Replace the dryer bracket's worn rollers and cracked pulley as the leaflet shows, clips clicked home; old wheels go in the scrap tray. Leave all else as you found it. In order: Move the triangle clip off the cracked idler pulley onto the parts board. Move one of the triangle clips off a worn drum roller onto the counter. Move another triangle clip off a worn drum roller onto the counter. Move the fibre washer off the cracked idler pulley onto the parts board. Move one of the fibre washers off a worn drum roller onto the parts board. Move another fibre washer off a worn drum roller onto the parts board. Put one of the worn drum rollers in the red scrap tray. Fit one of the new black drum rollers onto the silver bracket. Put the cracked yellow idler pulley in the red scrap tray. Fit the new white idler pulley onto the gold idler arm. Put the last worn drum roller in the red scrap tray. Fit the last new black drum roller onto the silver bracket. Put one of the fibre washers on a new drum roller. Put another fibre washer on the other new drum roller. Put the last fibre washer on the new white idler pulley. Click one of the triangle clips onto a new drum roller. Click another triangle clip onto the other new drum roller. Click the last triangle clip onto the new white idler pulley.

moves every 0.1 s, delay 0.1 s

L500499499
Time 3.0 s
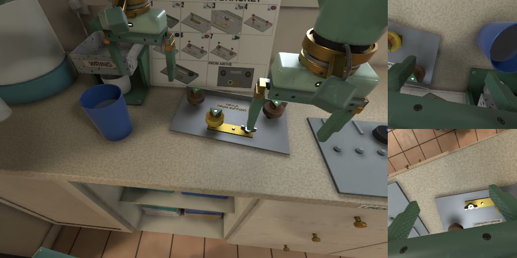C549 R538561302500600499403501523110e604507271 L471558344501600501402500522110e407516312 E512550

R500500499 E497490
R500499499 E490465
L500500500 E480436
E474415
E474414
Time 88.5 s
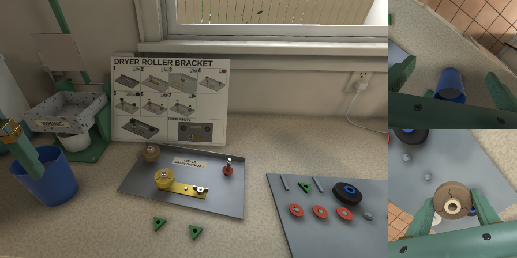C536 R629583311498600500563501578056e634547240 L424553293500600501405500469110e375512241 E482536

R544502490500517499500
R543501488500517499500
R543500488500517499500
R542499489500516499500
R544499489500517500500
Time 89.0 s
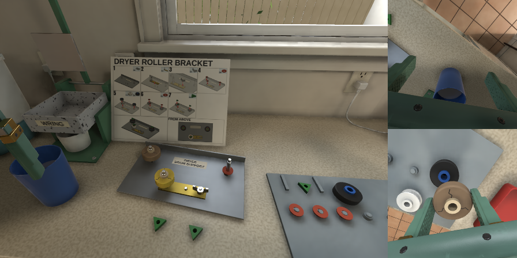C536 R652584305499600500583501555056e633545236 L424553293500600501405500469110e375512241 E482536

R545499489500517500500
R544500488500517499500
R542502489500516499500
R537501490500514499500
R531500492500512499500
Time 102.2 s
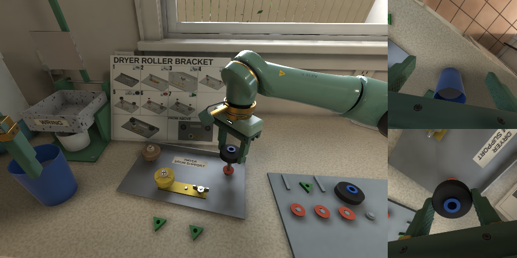C536 R523584339499600499439500579057e591539315 L424552292500600501405500469110e376511241 E482536

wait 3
R500500500
R500502500
R500503500
R501503499
R501504499
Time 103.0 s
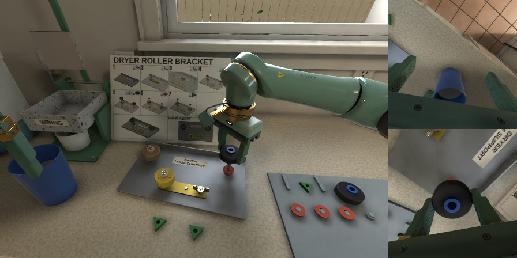C536 R523585339499600499439500579057e591539315 L424552292500600501405500469110e376511240 E482536

R501505499
R501505499
R501505499
R500504500
R500502500
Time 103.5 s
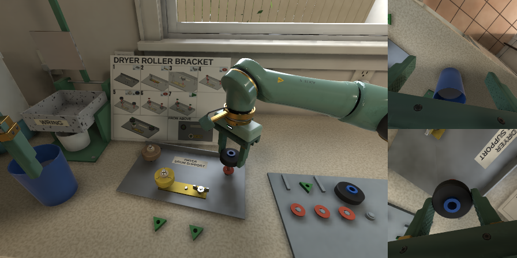C536 R523588339499600499439500579057e592540315 L424552292500600501405500469110e376511241 E482536

hold
R500500499
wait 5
R500499499
hold
hold
R500500499
R500501498
R500503499
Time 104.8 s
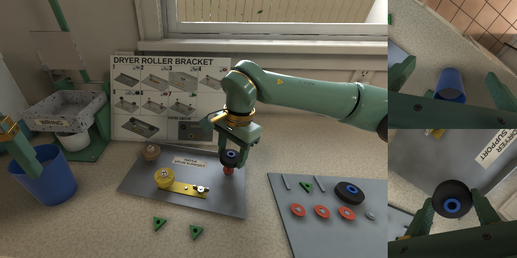C536 R523589339499600499439500579057e592541315 L424552292500600501405500469110e376511241 E482536

R499505499
R499507499
R500509499
R499510499
R499509499
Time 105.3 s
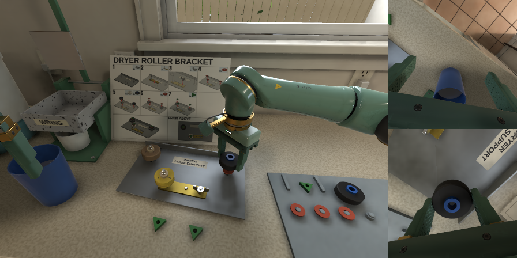C536 R523592339500600499439500579057e592542315 L424552292500600501405500469110e376511240 E482536

R499507499
R499505499
R499504498
hold
R499501498
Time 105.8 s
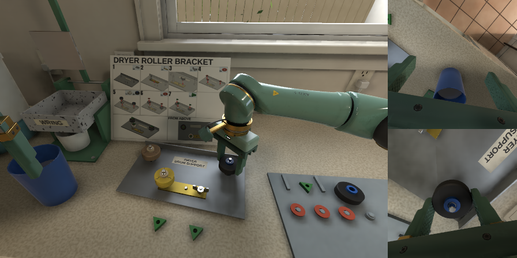C536 R523596339499600499439500579057e592544315 L424552292500600501405500469110e375511240 E482536

hold
hold
R499500498500500500515
R499500498500500500513
hold
hold
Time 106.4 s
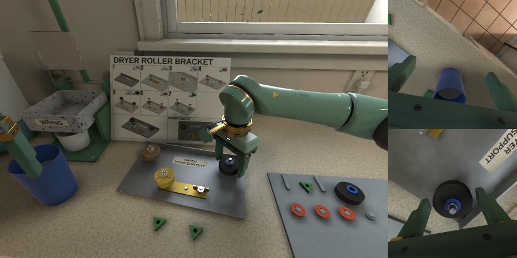C536 R523596339499600499439500579071e592545315 L424552292500600501405500469110e376511241 E482536

hold
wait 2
R500496500
R500492500
R500485500
R500478499
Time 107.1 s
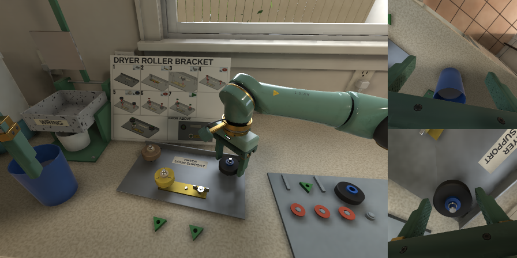C536 R523595339499600499439500579070e592544315 L424552292500600501405500469110e376511240 E482536

R498472499
R493470498
R483478495
R473488492
R468495491
